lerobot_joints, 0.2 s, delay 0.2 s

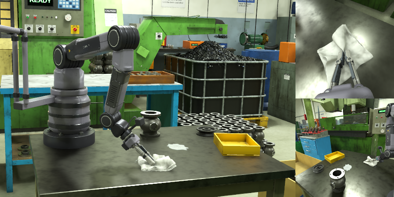R joints 23 71 128 154 66 -11, 408 -87 820, 74 12 -66, 16 -99 -1, 3. Camera 994 -1300 1274, -44 88 -18, 89 45 3
{"j1.pos": 23.1, "j2.pos": 71.4, "j3.pos": 128.2, "j4.pos": 153.7, "j5.pos": 65.5, "j6.pos": -11.0, "grip.pos": 3}

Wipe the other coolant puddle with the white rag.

{"j1.pos": 30.8, "j2.pos": 73.1, "j3.pos": 133.7, "j4.pos": 152.7, "j5.pos": 70.9, "j6.pos": -15.8, "grip.pos": 0}
